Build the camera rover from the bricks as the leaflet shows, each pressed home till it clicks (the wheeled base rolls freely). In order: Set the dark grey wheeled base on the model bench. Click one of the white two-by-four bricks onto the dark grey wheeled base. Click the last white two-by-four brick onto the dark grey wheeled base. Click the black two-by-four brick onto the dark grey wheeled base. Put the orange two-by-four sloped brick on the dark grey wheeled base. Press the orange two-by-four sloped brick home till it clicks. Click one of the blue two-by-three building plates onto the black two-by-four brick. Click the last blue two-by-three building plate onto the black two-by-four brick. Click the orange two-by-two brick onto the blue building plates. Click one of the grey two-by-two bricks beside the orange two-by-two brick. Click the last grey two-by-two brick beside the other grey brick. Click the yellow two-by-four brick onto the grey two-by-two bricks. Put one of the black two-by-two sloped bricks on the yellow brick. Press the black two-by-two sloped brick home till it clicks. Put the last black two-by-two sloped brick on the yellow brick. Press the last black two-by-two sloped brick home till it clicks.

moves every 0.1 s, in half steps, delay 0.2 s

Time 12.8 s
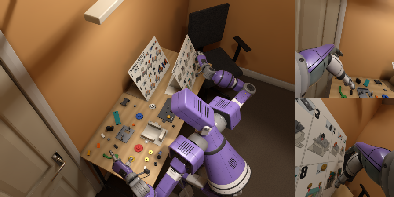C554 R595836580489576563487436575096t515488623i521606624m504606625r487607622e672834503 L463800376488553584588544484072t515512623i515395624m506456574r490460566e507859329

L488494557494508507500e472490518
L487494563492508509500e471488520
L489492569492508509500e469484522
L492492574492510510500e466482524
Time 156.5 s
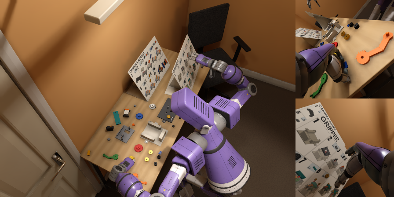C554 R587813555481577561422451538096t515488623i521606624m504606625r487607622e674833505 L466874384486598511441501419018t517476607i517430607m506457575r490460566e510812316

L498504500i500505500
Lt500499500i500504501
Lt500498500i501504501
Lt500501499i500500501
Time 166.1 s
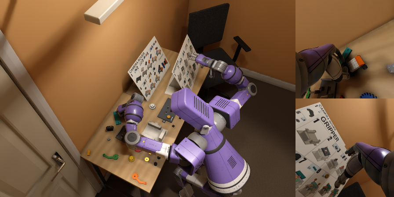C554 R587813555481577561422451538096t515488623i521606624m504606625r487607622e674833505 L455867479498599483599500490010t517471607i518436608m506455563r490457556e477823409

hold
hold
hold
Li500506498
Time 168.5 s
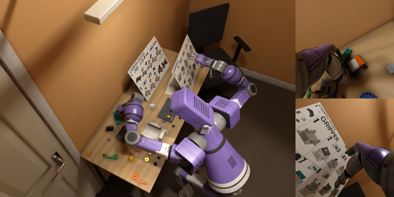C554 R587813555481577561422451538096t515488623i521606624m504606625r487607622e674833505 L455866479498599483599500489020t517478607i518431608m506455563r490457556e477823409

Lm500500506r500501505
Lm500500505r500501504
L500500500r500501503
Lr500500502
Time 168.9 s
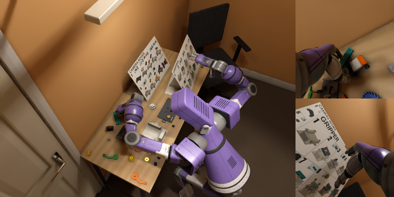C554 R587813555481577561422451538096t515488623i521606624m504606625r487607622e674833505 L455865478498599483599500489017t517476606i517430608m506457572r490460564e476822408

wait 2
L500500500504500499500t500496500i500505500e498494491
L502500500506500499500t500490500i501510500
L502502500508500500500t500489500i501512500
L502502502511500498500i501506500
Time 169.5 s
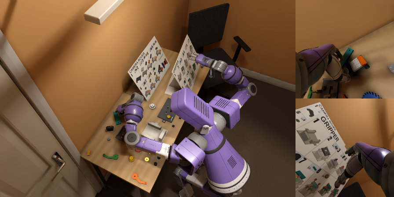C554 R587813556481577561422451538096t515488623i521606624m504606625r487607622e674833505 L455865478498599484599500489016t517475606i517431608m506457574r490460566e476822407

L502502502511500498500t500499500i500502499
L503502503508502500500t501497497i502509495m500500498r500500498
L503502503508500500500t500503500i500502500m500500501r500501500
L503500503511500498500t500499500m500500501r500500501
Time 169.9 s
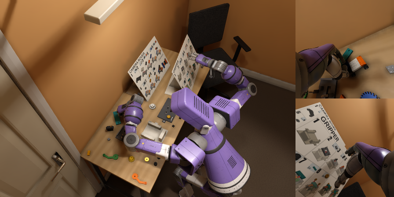C554 R587813555481577561422451538096t515488623i521606624m504606625r487607622e674833505 L456866478499600491599500489001t517465606i518441608m506457574r490460566e475822405

L502502502511500498500t501494497i501505498m500500499r500500499
L502502502508500500500t500500501i500499500m500499500r500499500
L502506500t500500501
L500510500i499496502m500500501r500500501
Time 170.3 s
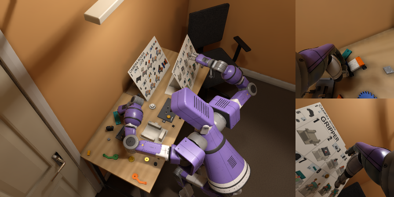C554 R587813555481577561422451538096t515488623i521606624m504606625r487607622e674833505 L456866479500600498599500489000t518463605i519445607m506457574r490460566e475823402

L498514500
L498518500t500500501
L500524500i499498502
L500526500
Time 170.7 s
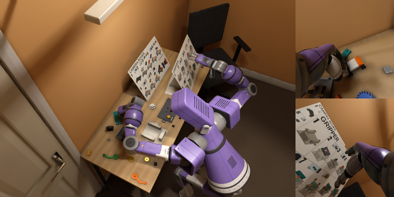C554 R587813555481577561422451538096t515488623i521606624m504606625r487607622e674833505 L457867480500600500599501489000t518462605i519445607m506456574r490460566e475824401

L500528498t500502503i499497503
Lt500501501i500500501
Lt501497500i501503500m500500497r500500497
Lt501494498i501506498
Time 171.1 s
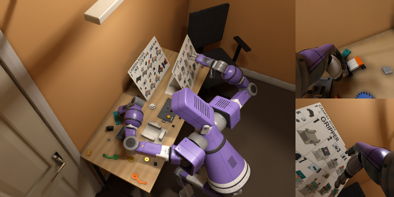C554 R588813555481577561422450538096t515488623i521606624m504606625r487607622e674833505 L457867480499600501599501489000t518462604i519445606m507456574r490460566e475825401

L500526498t501492497i501508497m500500497r500500497
Lt501495499i501505499m500500497r500500497
Lt501496499i501504500m500500497r500500497
Lt501497500i500503501m500500497r500500497
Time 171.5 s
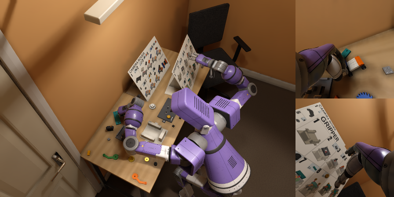C554 R587813555481577561422451538096t515488623i521606624m504606625r487607622e674833505 L456868480499600501599501489000t518459602i520447603m507456571r490460563e475825401

Lm500500497r500499497
Lt500498501i499502502m500500497
Li500501502m500500497r500499498
Lt501499501m500500497r500499498
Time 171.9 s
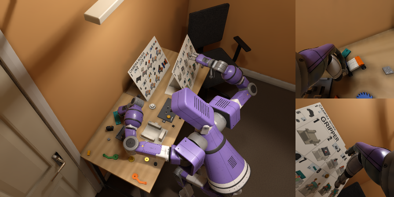C554 R587813555481577561422451538096t515488623i521606624m504606625r487607622e674833505 L456868480499600501599501489000t518459602i520448603m507456567r490459559e475825401

L502524498t501500501i500500502m500499498
L502526498t500500502r500499499
Lt500501502i499499503
Lt500500502
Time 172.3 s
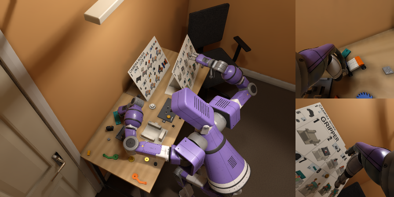C554 R587813555481577561422451538096t515488623i521606624m504606625r487607622e674833505 L456868480499600501599501489000t518459603i520448604m507456564r490458557e475825401

hold
Li500500503
hold
Lm500500499
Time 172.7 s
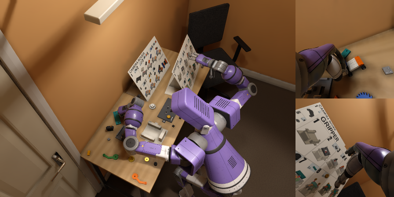C554 R587813555481577561422450538096t515488623i521606624m504606625r487607622e674833505 L456868480499600501599501489000t518459602i520447603m507455563r490457556e475825401

hold
hold
L500520498
L500512498
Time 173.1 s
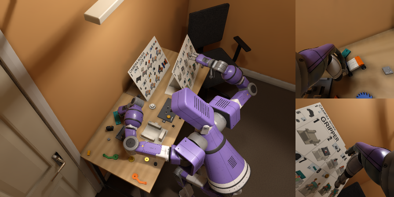C554 R587813555481577561422450538096t515488623i521606624m504606625r487607622e674833505 L456868480499600501599501489000t518459602i520447604m507455563r490457556e475825401

L502506498
L502502498t500501501i499498502m500500501
L502496498t500501501i499498502m500500502r500500501
L500492498t500501501i499498502m500500503r500501502
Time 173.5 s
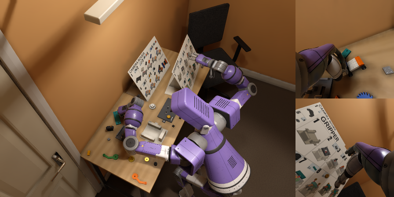C554 R587813555481577561422451538096t515488623i521606624m504606625r487607622e674833505 L456867480499600500599501489000t518459604i520448605m507455562r490457556e475825401

L496486491t500503502i499496502m499501511r500504508
L492480482
L492484480i500498501m500500507r500501506
L493494484r500499503e496490481
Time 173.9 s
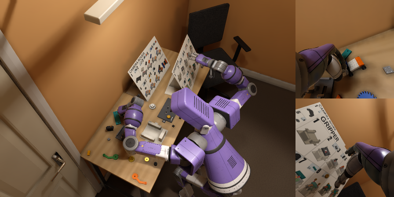C554 R587813556481577561422451538096t515488623i521606624m504606625r487607622e674833505 L456866479500600500599500489000t518461605i519445607m506456567r490459560e474824401

L495500493i500501500
L498500498
hold
hold
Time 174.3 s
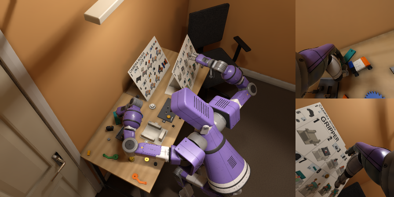C554 R587813555481577561422451538096t515488623i521606624m504606625r487607622e674833505 L455864476500600500599500489000t518463606i519443608m506456574r490460566e474822397

hold
L506488499507502506500t500504500i499495500
L513474497514504513500t500509500i499491500
L522464494522506521500
L526462495527508526500
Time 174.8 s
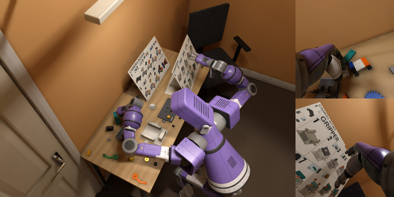C554 R587813556481577561422451538096t515488623i521606624m504606625r487607622e674833505 L455862475497600503599503488002t518465606i518440608m506456574r490460566e473822397

L530466494532510533500
L532468494533510536500
L534474495533508536500e500508471
L530480494530508533500
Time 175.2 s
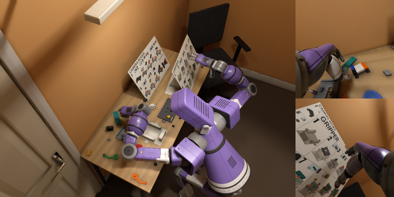C554 R587813555481577561422451538096t515488623i521606624m504606625r487607622e674833505 L460854475477594525595527485012t518472606i518434608m506456574r490460566e472823388

L523488497521506525500
L517496497517504518500
L510502500510502510500
L504506499505502505500
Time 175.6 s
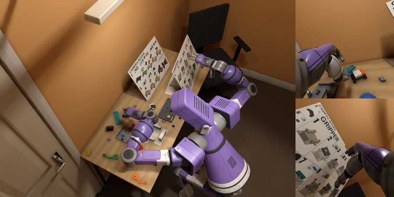C554 R587813555481577561422451538096t515488623i521606624m504606625r487607622e674833505 L466849475460580544586550488012t518472606i518434608m506456574r490460566e472825383

hold
hold
hold
B497502501
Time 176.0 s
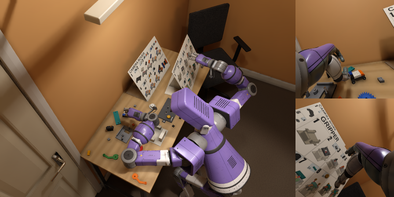C554 R587813555481577561422451538096t515488623i521606624m504606625r487607622e674833505 L467849475457577548584553489012t518472606i518434608m506456574r490460566e472827382

B489507506
B478514512
B466521518
B457527523
B451530527
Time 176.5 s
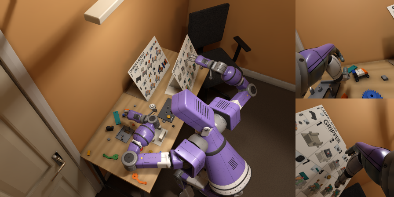C554 R585814551480577561421451536096t515488623i521606624m504606625r487607622e673833501 L466850468456577547584553491012t518472606i518434608m506456574r490460566e474827375

B449531528
B448531527
B452529525
B460525522
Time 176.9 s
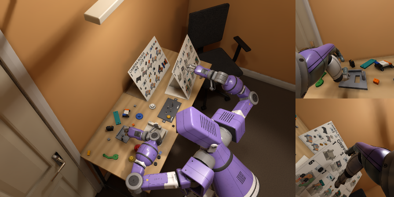C554 R580813526476577559418451530096t515488623i521606624m504606625r487607622e671833483 L467850434453577544585553497012t518472606i518434608m506456574r490460566e482827342

B469520517
B479514512
B490506506
hold
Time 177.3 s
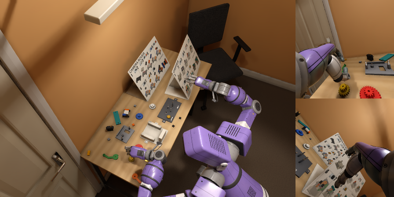C554 R577813503472577558417451525096t515488623i521606624m504606625r487607622e670833467 L471849403450577541585553503012t518472606i518434608m506456574r490460566e492827313

hold
hold
hold
hold
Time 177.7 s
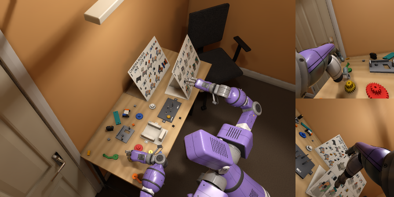C554 R577814500471577557416451524096t515488623i521606624m504606625r487607622e670833465 L471850400450577540585553504012t518472606i518434608m506456574r490460566e493827310

hold
L506488501497502497500
L512476502489504494500
L517476506483504486500
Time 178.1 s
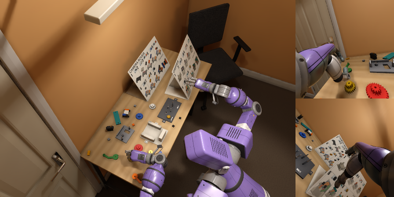C554 R577813500471577557416451524096t515488623i521606624m504606625r487607622e670833465 L471850400450577540585553504012t518472606i518434608m506456574r490460566e493827310

L521484507474506478500
L529490508469510471500
L539496510468514469500e496466528
L554504514472520469500
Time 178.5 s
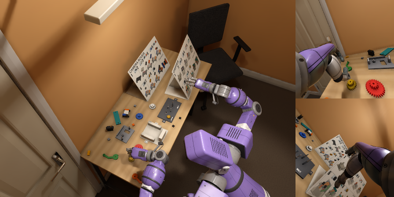C554 R577813500471577557416451524096t515488623i521606624m504606625r487607622e670833465 L475846400459586531589545495012t518472606i518434608m506456574r490460566e492823313

L570514515475526472500
L585528516483532484500
L591538515489534496500
L593548516484532501500e498508540
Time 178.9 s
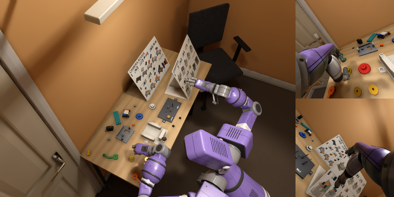C554 R577813500471577557416451524096t515488623i521606624m504606625r487607622e670833465 L488847402482597515594521473012t518472606i517434608m506456574r490460566e492818319

L585552516473528502500
L568548516467522499500e503496572
L548544512467516493500e507480563
L531540509473510492500e507472544
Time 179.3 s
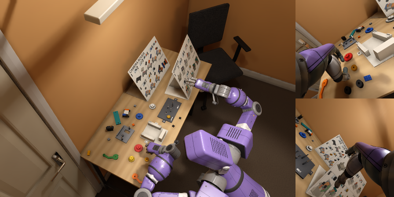C554 R577813500471577557416451524096t515488623i521606624m504606625r487607622e670833465 L507857405485599505585516450012t518472606i517434608m506456574r490460566e492820328

L519536506483506492500e506476528
L510524502493504496500e504484511
L504514501e501500504
Le500500500
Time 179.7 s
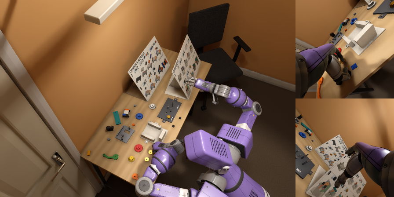C554 R577813500471577557416451524096t515488623i521606624m504606625r487607622e670833465 L515866406489599487581501441012t518472606i517434608m506456574r490460566e493815338

hold
hold
hold
hold
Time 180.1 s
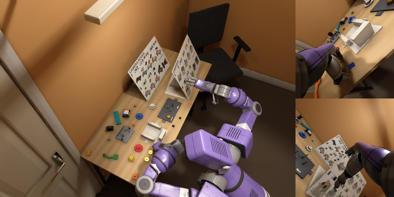C554 R577813500471577557416451524096t515488623i521606624m504606625r487607622e670833465 L516867406489598486580501440012t518472606i517434608m506456574r490460566e493814339

L501514504
L504526509
L504528509
L502522502
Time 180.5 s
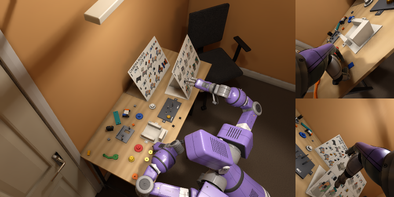C554 R577813500471577557416451524096t515488623i521606624m504606625r487607622e670833464 L516870407489598486580500440012t518472606i517434608m506456574r490460566e494815339

L500516500
L500512500
hold
hold
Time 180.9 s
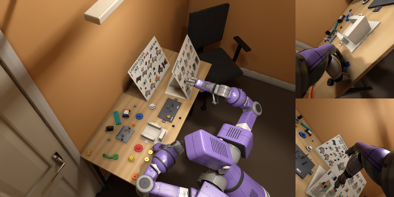C554 R577813500471577557416451524096t515488623i521606624m504606625r487607622e670833465 L516874407489598486580500440012t518472606i518434608m506456574r490460566e494818341

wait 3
Lt500495500i501505500
L502502498
hold
Lt500498500i500504501
Li500504501
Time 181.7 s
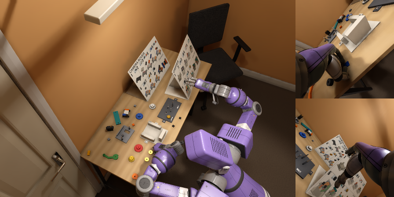C554 R577813500471577557416451524096t515488623i521606624m504606625r487607622e670833464 L516874407489598486580501440007t518469606i518438607m506456574r490460566e494819341

Li500502501
Lt500500499i500501499m500500499
Lt500497498i500503498m500500497r500500498
L500500500t501495497i501504497r500500497
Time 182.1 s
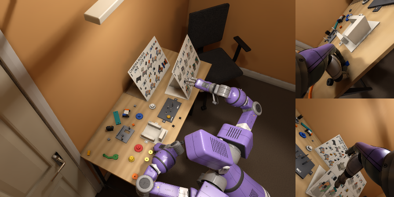C554 R577813500471577557416451524096t515488623i521606624m504606625r487607622e670833464 L516874407489598486580501440004t518468607i518441608m506456574r490460566e494819341

L500494500m500500497r500500497
L500486500t500494497i501506497m500500497r500500497
L500480500t500495498i501506498m500500497r500500497
L500480500t499497499i500504499m500500497r500500497
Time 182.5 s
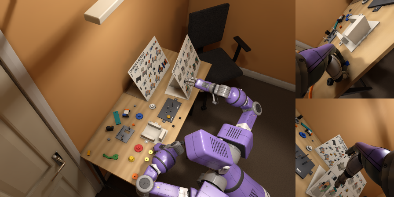C554 R577813500471577557416451524096t515488623i521606624m504606625r487607622e670833464 L517874407489598486580500440004t518467606i519441607m507456571r490460563e494819341

L500484500t499498499i500503499m500500497r500499497
L500490500
Lr500499499
Lr500499500
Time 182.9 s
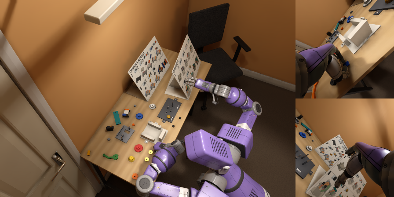C554 R577813500471577557416451524096t515488623i521606624m504606625r487607622e670833464 L517870407489598486580500440004t518467607i518441608m507456567r490460559e494817340

hold
R502498500
R507488508500504502500 L493488503504506501500
R513480515497512505500 L485474505512512501500
R525478526494520509500 L474466507520518500500
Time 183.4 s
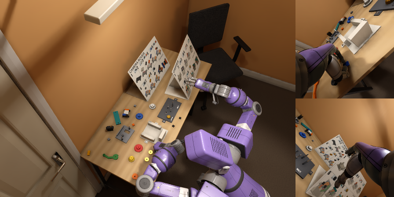C554 R577813500471577557416451524096t515488623i521606624m504606625r487607622e670833464 L516869407489598486580501440004t517467607i518441608m507456566r490458559e494816340

R535480536494526511500 L463464511525526499500
R541484546493532513500 L447458519523536497500m500500501r500500501e498494414
R546488551493538515500 L433454527517544497500t501497498i501504498m500499500e501488416
R550494554492540517500 L424452531508550502500t501496498i501505498m500499499r500500499e504488442
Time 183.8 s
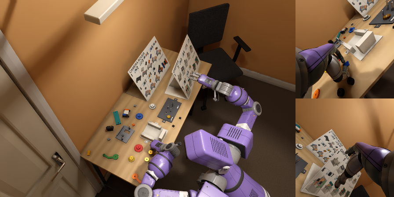C554 R583808506475577558425446539096t515488623i521606624m504606625r487607622e670832465 L510862410489599503569510428004t517467607i518441608m507456566r490458559e492815329

R550496554494538517500 L425456533503550507500m500499498r500499498
R550500554494538517500 L432464531506546518500t500495497i501506497m500500498r500499498
R548502553496538518500 L444472525517540528500t500494497m500500498r500499498
R548506553496538518500 L456482515524530534500
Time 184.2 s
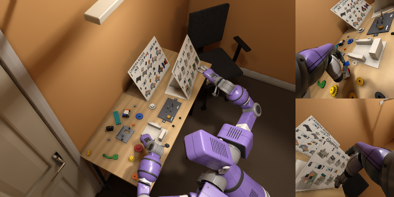C554 R594807518482578560447440560096t515488623i521606624m504606625r487607622e671835464 L495852418489599512539515409004t518467607i518441608m507455565r490457558e492813316

R546508551497538516500 L467492509527522536500m500500499
R543512548499536516500 L476498507527518534500
R540516543499532514500 L480502506526514532500
R530520531500524510500 L485504505521510525500
